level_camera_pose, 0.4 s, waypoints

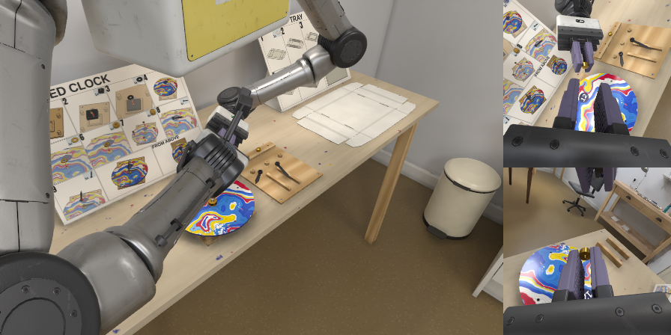R -61 476 661, -12 10 -99, -81 -58 4, 12. L -50 407 558, 3 47 88, 80 52 -30, 22. Base. Camera 624, 1 63 78, 100 -1 0
R485619415488510401419442504012 L488602389503547588580552470022 B500500500

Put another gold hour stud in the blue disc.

R486608403489459410418453531000 L486598390510550586583543465022
